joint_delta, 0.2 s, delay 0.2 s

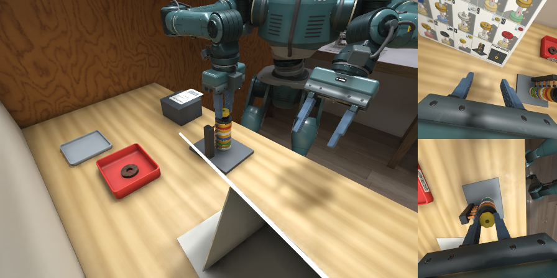R joints 90 25 -85 84 -91 95 -12, 512 -99 145, 0 0 -100, -95 33 0, 29. L joints 90 41 -85 99 68 -67 42, 586 130 184, 54 -20 -82, -34 -94 0, 60. Torso joints 354. Base. Camera 981 94 443, -70 -36 -62, -44 90 -3

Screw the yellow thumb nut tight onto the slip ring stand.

R494499505498496501999471 L500500500499500500500500 B500500500
